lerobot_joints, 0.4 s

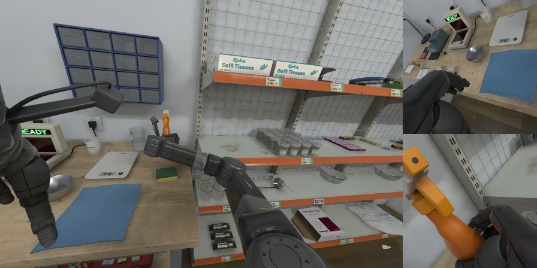R joints 74 55 -59 90 5 -96 154, 630 -513 132, 85 -34 -41, -37 -93 0, 48, tips 15 17 124, 20 81 125, 3 79 126, -13 75 121, -27 88 110. L joints 129 9 -74 104 -91 106 -85, 366 -57 254, 0 0 -100, -100 0 0, 96, tips 15 12 123, 21 -106 124, 4 -106 125, -13 -107 122, -28 -104 102. Torso joints 230. Camera 103 -78 453, 52 -76 -39, -80 -59 8
{"right_j1.pos": 73.7, "right_j2.pos": 54.5, "right_j3.pos": -58.8, "right_j4.pos": 90.3, "right_j5.pos": 5.0, "right_j6.pos": -96.1, "right_j7.pos": 153.8, "right_grip.pos": 50, "right_thumb_x.pos": 14.7, "right_thumb_y.pos": 16.9, "right_thumb_z.pos": 124.4, "right_index_x.pos": 20.1, "right_index_y.pos": 81.0, "right_index_z.pos": 125.3, "right_middle_x.pos": 3.3, "right_middle_y.pos": 79.2, "right_middle_z.pos": 126.0, "right_ring_x.pos": -12.7, "right_ring_y.pos": 75.5, "right_ring_z.pos": 121.4, "right_little_x.pos": -27.5, "right_little_y.pos": 88.1, "right_little_z.pos": 109.6, "left_j1.pos": 128.6, "left_j2.pos": 8.5, "left_j3.pos": -74.3, "left_j4.pos": 103.7, "left_j5.pos": -90.5, "left_j6.pos": 105.7, "left_j7.pos": -85.4, "left_grip.pos": 100, "left_thumb_x.pos": 15.0, "left_thumb_y.pos": 12.0, "left_thumb_z.pos": 123.1, "left_index_x.pos": 21.1, "left_index_y.pos": -105.6, "left_index_z.pos": 124.2, "left_middle_x.pos": 3.9, "left_middle_y.pos": -106.2, "left_middle_z.pos": 125.3, "left_ring_x.pos": -12.6, "left_ring_y.pos": -106.9, "left_ring_z.pos": 121.5, "left_little_x.pos": -28.2, "left_little_y.pos": -104.4, "left_little_z.pos": 102.2, "t1.pos": 229.5}

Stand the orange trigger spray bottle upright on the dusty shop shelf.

{"right_j1.pos": 70.8, "right_j2.pos": 64.4, "right_j3.pos": -55.1, "right_j4.pos": 99.1, "right_j5.pos": 9.0, "right_j6.pos": -96.0, "right_j7.pos": 153.0, "right_grip.pos": 35, "right_thumb_x.pos": 17.5, "right_thumb_y.pos": 45.2, "right_thumb_z.pos": 117.4, "right_index_x.pos": 20.2, "right_index_y.pos": 66.6, "right_index_z.pos": 123.4, "right_middle_x.pos": 4.0, "right_middle_y.pos": 67.7, "right_middle_z.pos": 123.5, "right_ring_x.pos": -12.3, "right_ring_y.pos": 71.2, "right_ring_z.pos": 120.7, "right_little_x.pos": -27.4, "right_little_y.pos": 88.4, "right_little_z.pos": 109.7, "left_j1.pos": 128.7, "left_j2.pos": 8.5, "left_j3.pos": -74.2, "left_j4.pos": 103.8, "left_j5.pos": -90.5, "left_j6.pos": 105.7, "left_j7.pos": -85.3, "left_grip.pos": 100, "left_thumb_x.pos": 15.0, "left_thumb_y.pos": 12.0, "left_thumb_z.pos": 123.1, "left_index_x.pos": 21.1, "left_index_y.pos": -105.6, "left_index_z.pos": 124.2, "left_middle_x.pos": 3.9, "left_middle_y.pos": -106.2, "left_middle_z.pos": 125.3, "left_ring_x.pos": -12.6, "left_ring_y.pos": -106.9, "left_ring_z.pos": 121.5, "left_little_x.pos": -28.2, "left_little_y.pos": -104.4, "left_little_z.pos": 102.2, "t1.pos": 229.7}
